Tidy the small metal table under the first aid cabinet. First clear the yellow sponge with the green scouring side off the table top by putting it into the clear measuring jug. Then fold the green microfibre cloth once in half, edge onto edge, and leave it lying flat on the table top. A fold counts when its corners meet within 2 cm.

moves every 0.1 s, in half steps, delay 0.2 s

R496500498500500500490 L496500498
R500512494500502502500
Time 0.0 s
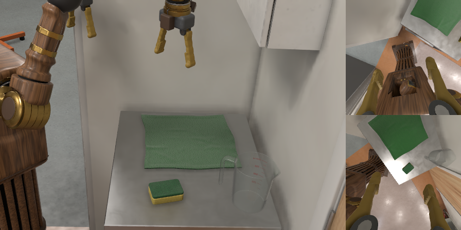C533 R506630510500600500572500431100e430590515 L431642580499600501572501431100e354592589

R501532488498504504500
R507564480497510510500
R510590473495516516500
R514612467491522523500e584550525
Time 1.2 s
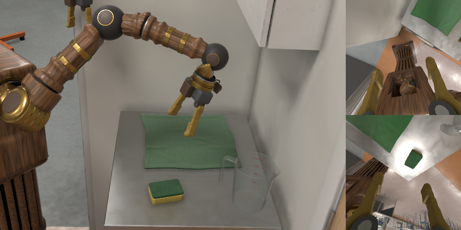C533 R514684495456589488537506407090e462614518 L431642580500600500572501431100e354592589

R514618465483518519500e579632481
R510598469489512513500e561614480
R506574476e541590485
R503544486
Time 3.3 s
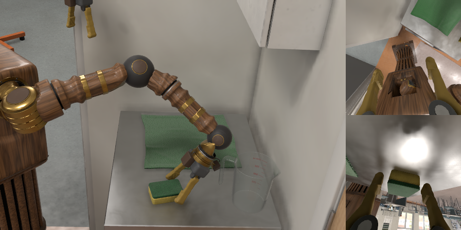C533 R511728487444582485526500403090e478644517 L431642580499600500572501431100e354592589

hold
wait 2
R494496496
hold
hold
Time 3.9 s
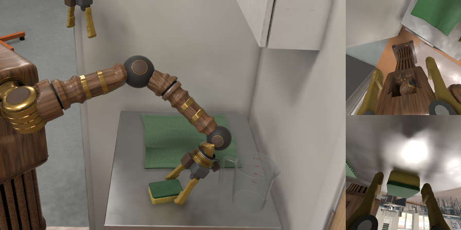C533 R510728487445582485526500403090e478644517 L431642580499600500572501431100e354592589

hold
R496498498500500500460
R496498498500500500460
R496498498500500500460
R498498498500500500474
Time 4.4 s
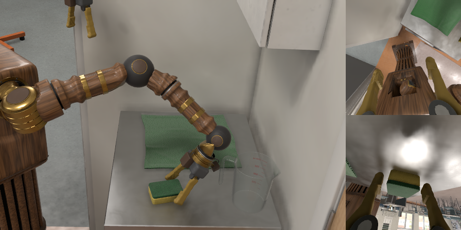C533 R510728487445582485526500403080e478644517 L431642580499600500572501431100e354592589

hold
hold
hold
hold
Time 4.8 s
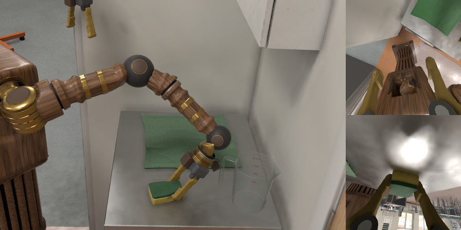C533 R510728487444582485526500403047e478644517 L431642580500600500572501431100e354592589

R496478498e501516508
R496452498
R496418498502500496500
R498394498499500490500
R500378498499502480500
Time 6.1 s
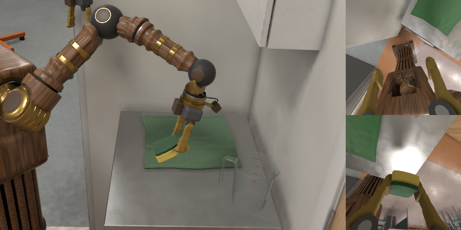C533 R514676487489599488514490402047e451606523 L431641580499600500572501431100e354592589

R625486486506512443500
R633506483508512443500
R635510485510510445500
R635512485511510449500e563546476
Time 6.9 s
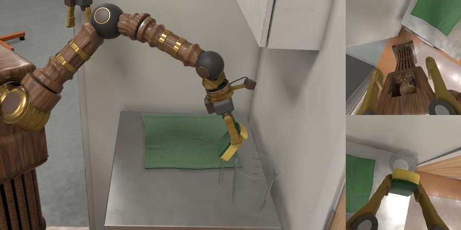C533 R559673483549587496496497400047e461610511 L431642580500600500572501431100e354592589

R567508490
R536504494502500494500
hold
hold
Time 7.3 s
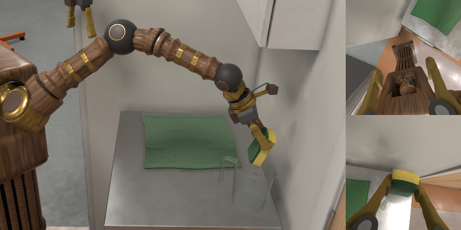C533 R573674481556583497494500400047e469617505 L431642580500600500572501431100e354592589

hold
R496500496
hold
hold
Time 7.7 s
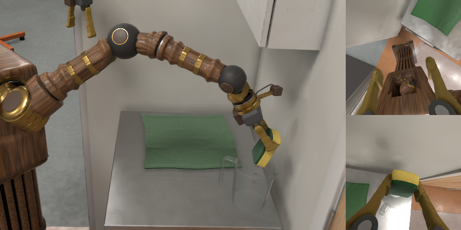C533 R574674481557582497494500400047e469617505 L431641580500600500572501431100e354592589

hold
R496500496
hold
hold
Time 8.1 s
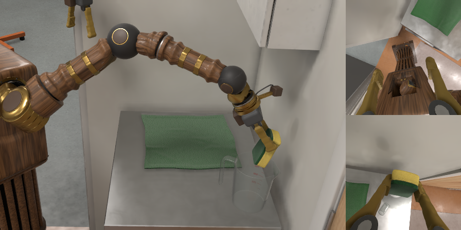C533 R574675481557582497494500400047e469617505 L431642580499600500572501431100e354592589

hold
R484516499
R474536502
R474556502
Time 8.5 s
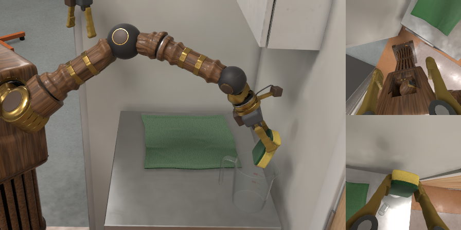C533 R574675481557582497494500400047e469617505 L431642580499600500572501431100e354592589

R482568501e520540525
R490578497
R494580496
R496578496
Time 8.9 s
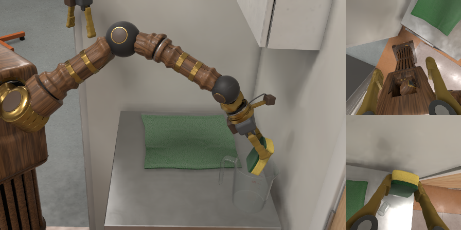C533 R571686482557582497494500400047e470618507 L431641580500600500572501431100e354592589

R496576496
R496568496
R494558496
R494534496
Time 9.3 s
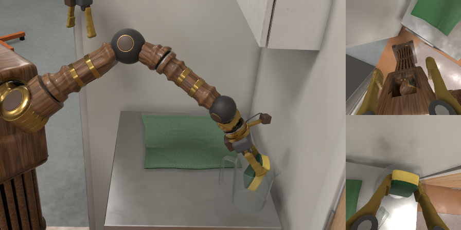C533 R571700482557582497494500400047e473622504 L431642580500600500572501431100e354592589

hold
hold
hold
hold
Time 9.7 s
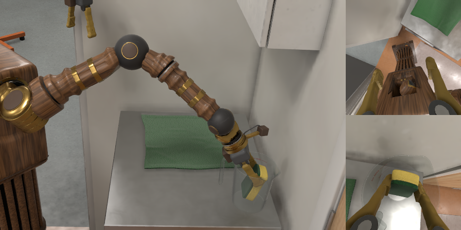C533 R570706481557582497494500400047e474624503 L431641580500600500572501431100e354592589

hold
hold
R496496498
hold
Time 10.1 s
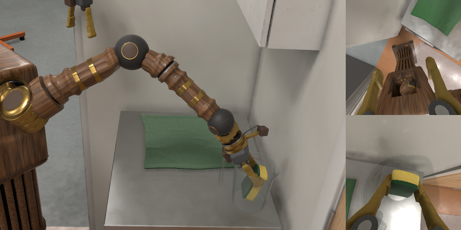C533 R570706481557582497494500400047e474624503 L431642580500600500572501431100e354592589

hold
hold
R496496496498500500521
hold
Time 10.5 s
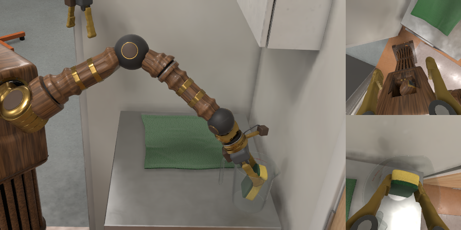C533 R570706482557582497494500400047e474624503 L431642580499600500572501431100e354592589

hold
hold
hold
hold
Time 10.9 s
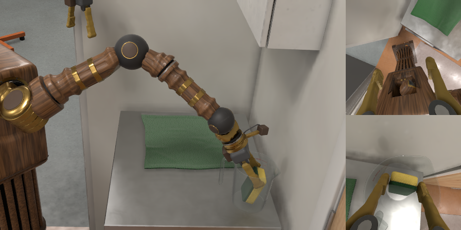C533 R570706482557582496495499400068e474624504 L431642580499600500572501431100e354592589

hold
hold
hold
hold
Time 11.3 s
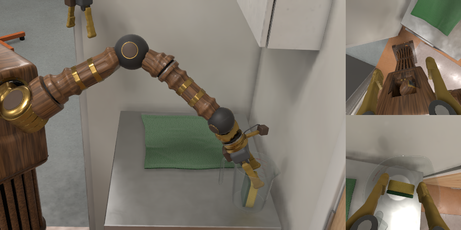C533 R570706482557582496495499400068e474624504 L431642580499600500572501431100e354592589

hold
hold
R492474497
R488446497
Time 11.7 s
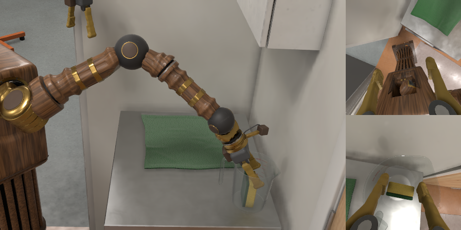C533 R570706482557582496495499400068e474624504 L431642580499600500572501431100e354592589

R482408497502500498500e480486537
R474384504
R458386525500500502500
R439406554499500508500
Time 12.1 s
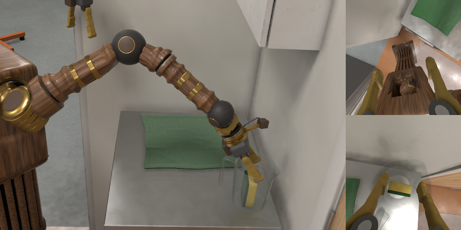C533 R568693482558582497495500400068e469617507 L431642580499600500572501431100e354592589

R423454583499498512500
R415496606499498516500e451510603
R409528616499496518500e455526607
R410538620499496520500e455538607
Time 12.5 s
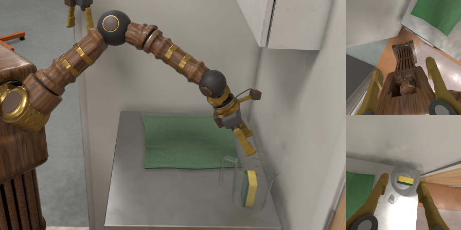C533 R558682493554584497495499400068e458609518 L431641580499600500572501431100e354592589

R408540620499496522500e456542599
R408540620500496524500e460548591
R408542620502496526500e461550583
R408542620502496528500e463554577
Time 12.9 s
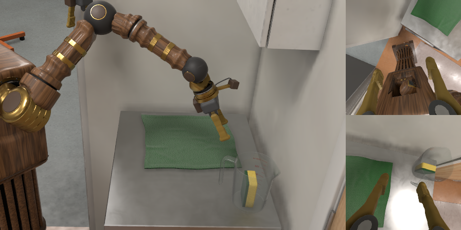C533 R543688514544590497497498400068e446612535 L431642580499600500572501431100e354592589

R406542620502496528500e468546562
R406542620500494528500e477530540
R406542620500494526500e487512517
R408540620502494526500e500504502
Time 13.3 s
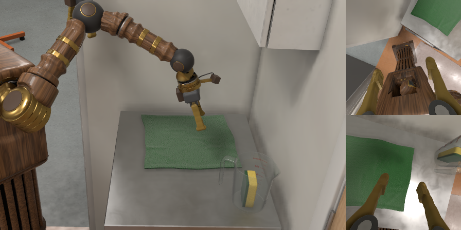C533 R527695536529596498500498400068e437615545 L431642580499600501572501431100e354592589

R408536620502496524500e512506499
R410536620502496524500e522512499
R410536620501496522500e530522502
R410536620503496520500e536530506
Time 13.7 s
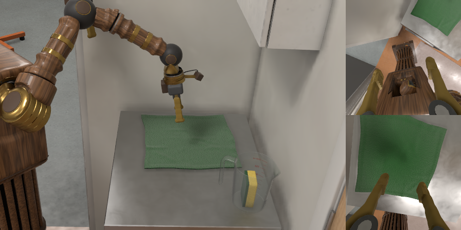C533 R509703561513599499503498400068e433612544 L431641580499600500572501431100e354592589

R413534614503496516500e537540512
R421530603503498512500e533548520
R435524584503498508500e530550524
R452518561e528546522
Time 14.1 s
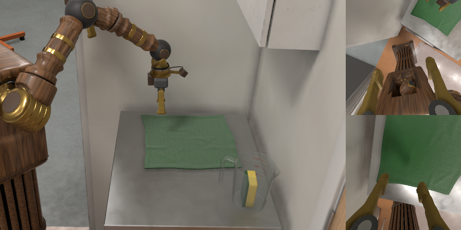C533 R496709579504600499506499400068e435614544 L431642580500600500572501431100e354592589

R470510534
R485504513502500502500
hold
R496498496
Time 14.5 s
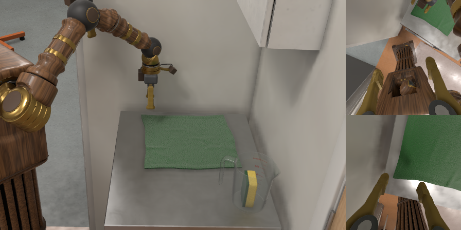C533 R488712590501600500506500400068e435615546 L431642580500600500572501431100e354592589

hold
R496500496502500500464
R492514499
R488530501500500500500
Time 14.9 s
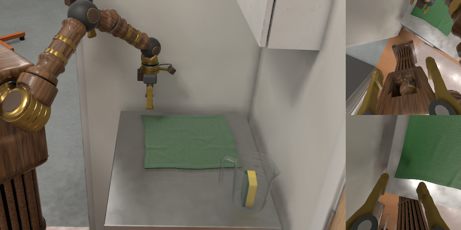C533 R488712590501600500506500400068e436615545 L431642580499600500572501431100e354592589

R482548503e535554520
R480560505e539558519
R484564503e537564522
R488560501
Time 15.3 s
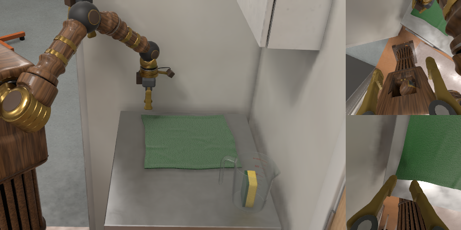C533 R486719591500600500506500400032e438618547 L431642580500600500572501431100e354592589

R492548499
R494534498
R496518496
hold
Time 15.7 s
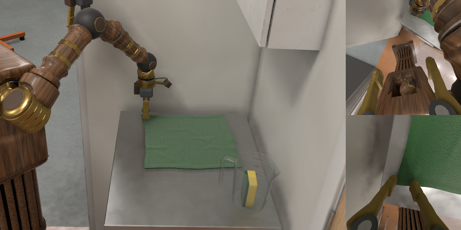C533 R485729592500600500506500400032e440624549 L431642580500600500572501431100e354592589

hold
hold
R496504496500500502490
R496504496500500502490
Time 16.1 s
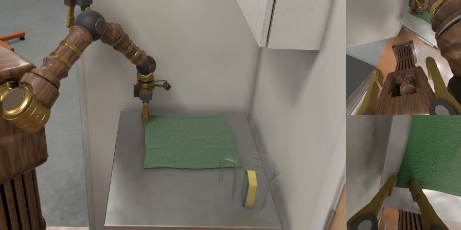C533 R485730592501600500506500400032e440624549 L431641580500600500572501431100e354592589

R496504496500500502490
R496502496502500500490
R496502496502500500491
R498502498500500500494
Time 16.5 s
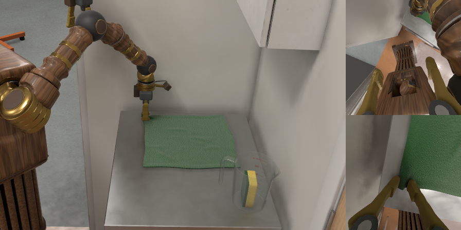C533 R485730592500600500506500400016e440624549 L431642580500600500572501431100e354592589

R498502498500500500495
hold
R496500496
hold
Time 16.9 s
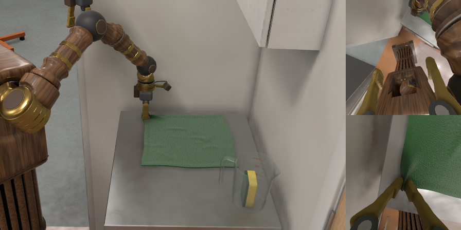C533 R485731592500600500506500400005e440624549 L431642580500600500572501431100e354592589

R496500496500500500490
hold
hold
hold
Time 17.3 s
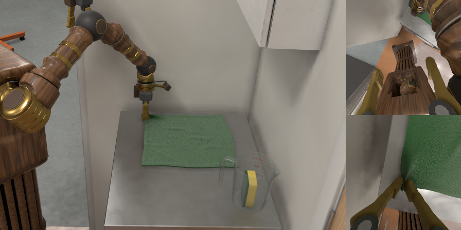C533 R485731592501600500506500400004e440624549 L431642580500600500572501431100e354592589

hold
hold
R497480488
R499458478
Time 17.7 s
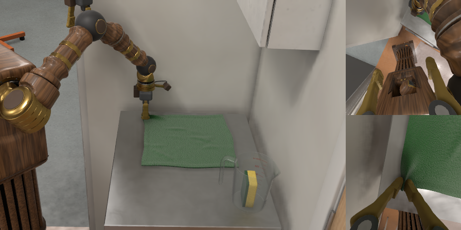C533 R485731592501600500506500400004e440624549 L431642580500600500572501431100e354592589

R500432468
R499418460500500502500
R499416448
R498424438
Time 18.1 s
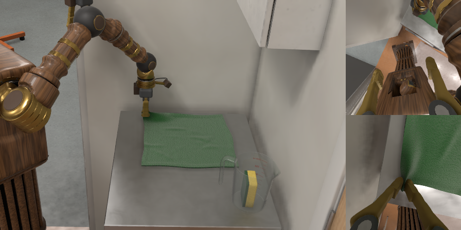C533 R485723588501600501506500400004e438616545 L431642580499600500572501431100e354592589

R497436426
R497446416
R496460410
R496470404
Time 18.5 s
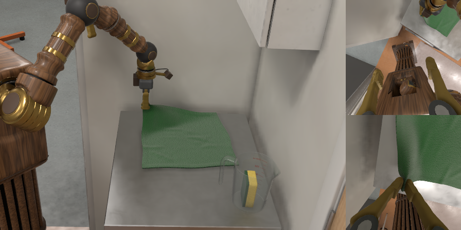C533 R485709575500600501506501400004e435605535 L431642580499600500572501431100e354592589

R496478402
R496482402
R496484402
R496484404
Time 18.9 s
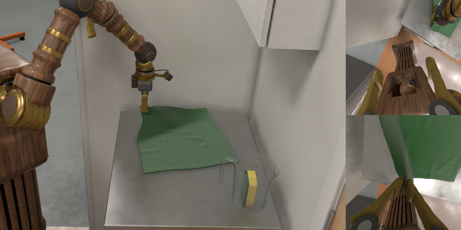C533 R485705560500600501506501400004e435597524 L431642580499600500572501431100e354592589

R497484416
R496486432
R495492458
R497496480
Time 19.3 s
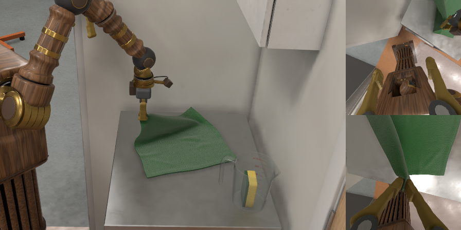C533 R484702544500600501506501400004e434592514 L431642580499600500572501431100e354592589

hold
hold
hold
hold
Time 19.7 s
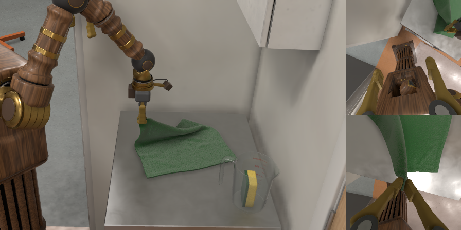C533 R484702541500600500506500400004e434591513 L431642580499600500572501431100e354592589

hold
hold
hold
hold
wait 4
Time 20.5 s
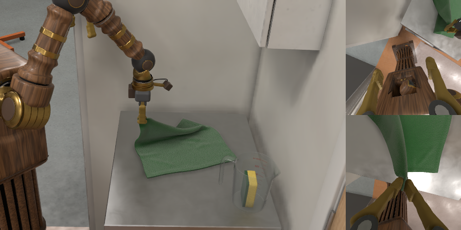C533 R484702541500600500506500400004e434591513 L431642580499600500572501431100e354592589

hold
hold
hold
hold
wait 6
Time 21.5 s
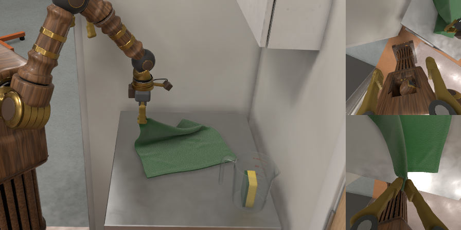C533 R484702541500600500506500400004e434591513 L431642580499600500572501431100e354592589

hold
hold
hold
hold
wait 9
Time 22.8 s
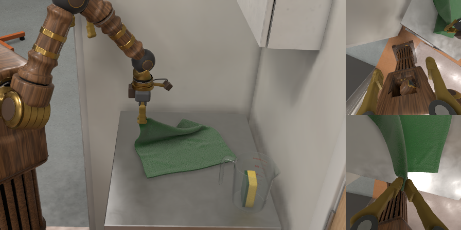C533 R484702541500600500506500400004e434591513 L431642580499600500572501431100e354592589

hold
hold
hold
hold
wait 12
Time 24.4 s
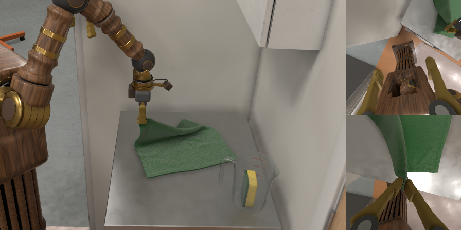C533 R484702541500600500506500400004e434591513 L431642580499600500572501431100e354592589

hold
hold
hold
hold
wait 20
